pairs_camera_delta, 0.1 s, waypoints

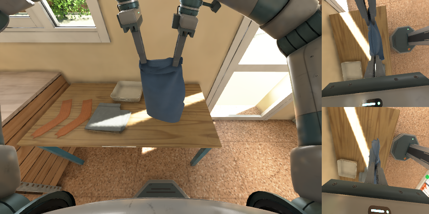R 64 -196 471, -15 65 75, -1 76 -65, 8. L -75 -206 463, 14 65 75, 0 76 -65, 5. Base. Head 0 49. Camera 728, 0 -66 -75

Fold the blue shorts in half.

R: position x=+0 y=+0 z=+0 rotation rx=-0.2 ry=+0.2 rz=+0.1 grip=-2 | L: position x=+0 y=+0 z=+0 rotation rx=+0.0 ry=-0.1 rz=-0.1 grip=-5 | base forward=+11 left=+76 turn_left=-0.7 | head pan=-0.4 tilt=+0.0
